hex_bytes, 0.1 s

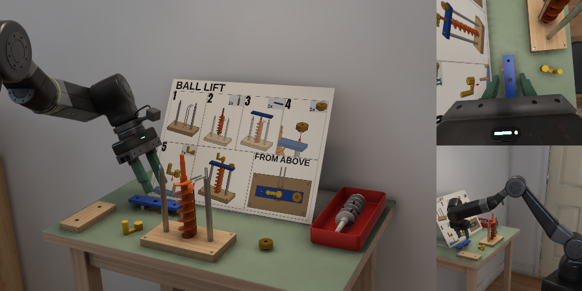R -169 465 1189, 36 91 -20, -48 0 -88, 44. Camera 531, -2 31 95, 100 5 0

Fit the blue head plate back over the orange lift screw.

7EC80281B80080080098A
